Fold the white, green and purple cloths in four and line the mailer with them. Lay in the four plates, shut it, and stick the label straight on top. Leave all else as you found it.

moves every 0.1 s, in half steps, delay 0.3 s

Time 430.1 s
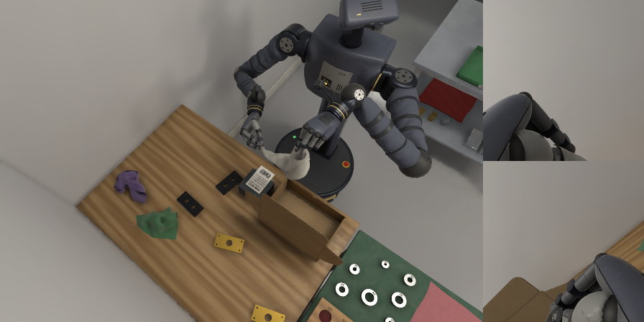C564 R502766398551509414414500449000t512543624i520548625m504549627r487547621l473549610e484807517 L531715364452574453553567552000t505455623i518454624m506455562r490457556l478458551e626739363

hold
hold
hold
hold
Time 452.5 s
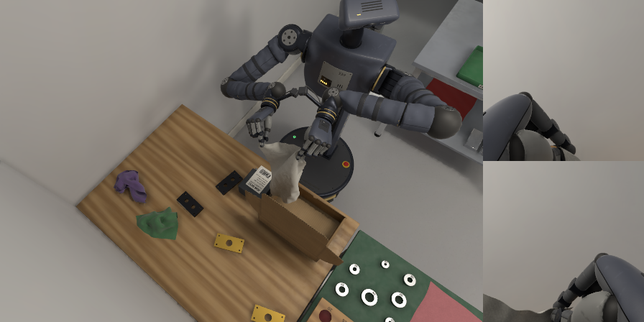C564 R503745387504546411433436464000t514541625i517552626m506545563r490543556l478541551e468784485 L533727364450567446507566575000t505455623i518455623m506455562r490457556l478458551e633700376

R470480514512490523500 L498512514492516494500
R470480514513488522500 L497512516494516492500
R469478515513488522500 L493510518494518492500
R470478514513488522500 L493510518494518495500
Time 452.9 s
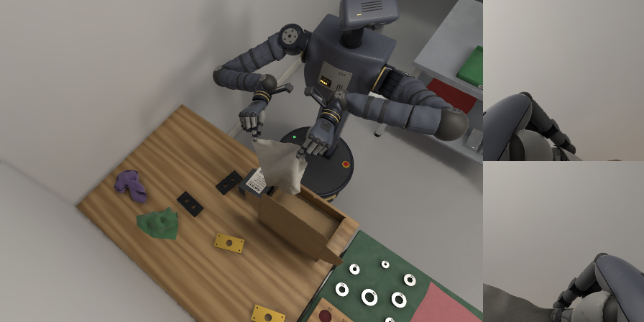C564 R497741391500554416447428454000t514541625i517552626m506545563r490543556l478541551e461774494 L534730366446567449520569570000t505455623i518455623m506455562r490457556l478458551e637702375

R473480514513488522500 L493510518494516495500
R473482514512488520500 L493512518494516495500
R477484512510490516500 L493510515494514495500
R485488508508494509500 L495506512495508496500
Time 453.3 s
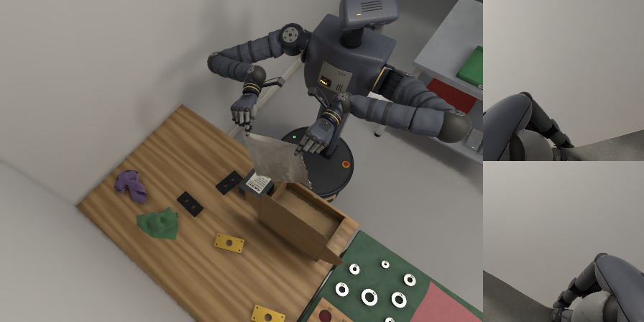C564 R491737394498562422464427442000t514542624i517552626m506545563r490543556l478541551e457764503 L532732370444567453532571563000t505455623i518456623m506455562r490457556l478458551e639703374

R490494505503496505500 L498502506498504499500
hold
R499500502500500500500
hold
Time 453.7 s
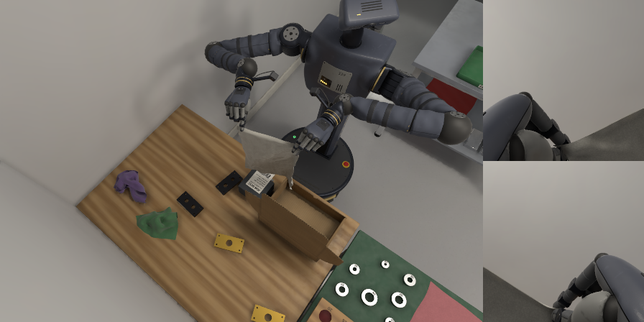C564 R487734396497567426475428436000t514542624i517552626m506545563r490543556l478541551e456759508 L531734373442568454539572557000t505454623i518456623m506455562r490457556l478458551e639704374

hold
hold
hold
hold
